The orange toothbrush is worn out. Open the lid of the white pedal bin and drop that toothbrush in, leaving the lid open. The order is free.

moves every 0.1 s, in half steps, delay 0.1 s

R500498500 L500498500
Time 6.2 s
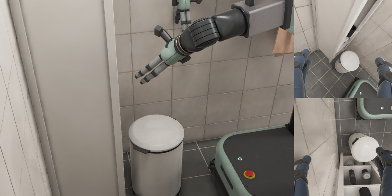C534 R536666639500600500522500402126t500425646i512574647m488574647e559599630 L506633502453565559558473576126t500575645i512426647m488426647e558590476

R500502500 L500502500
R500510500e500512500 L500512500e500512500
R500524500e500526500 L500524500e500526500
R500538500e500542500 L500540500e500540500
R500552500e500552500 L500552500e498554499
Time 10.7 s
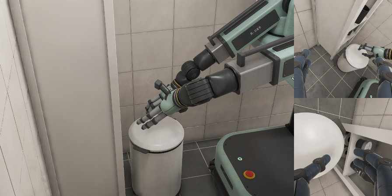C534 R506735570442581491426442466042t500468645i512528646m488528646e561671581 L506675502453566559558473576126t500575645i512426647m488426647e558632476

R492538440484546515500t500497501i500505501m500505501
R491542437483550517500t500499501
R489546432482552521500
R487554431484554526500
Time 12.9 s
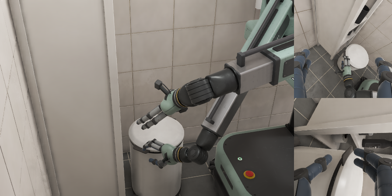C534 R500765545426545551466411529043t500469646i512530646m488530646e557721527 L506675502453565559558473576126t500575645i512426647m488426647e558632476

R471498543492508505500
R476492536494506504500
R482482525494504504500
R490468515491506507500
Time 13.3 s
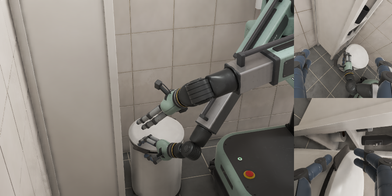C534 R495765552427545552470411534043t500469646i512530646m488530646e553721532 L506675502453565559558473576126t500575645i512426647m488426647e558632476

R498458512486508510500
R504446512477512515500
R508436514472516519500
R511426517467520520500
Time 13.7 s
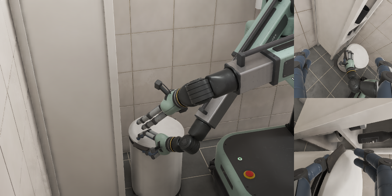C534 R494759555427545552476413542045t500468646i512530646m488530646e552715535 L506675502453565559558472576126t500575645i512426647m488426647e558632476

R513420522465522519500
R516416527465524519500
R518414532467526520500
R524412539468528518500t500502499
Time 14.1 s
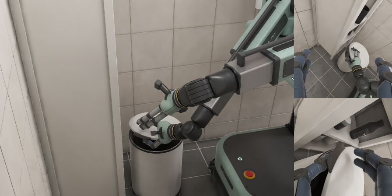C534 R496746558428547551492421561045t500468646i512530646m488530646e555701539 L506675502453565559558472576126t500575645i512426647m488426647e558632476

R528408545470530517500
R532408552471532515500
R536408558474534514500t500502500
R538408563477536511500
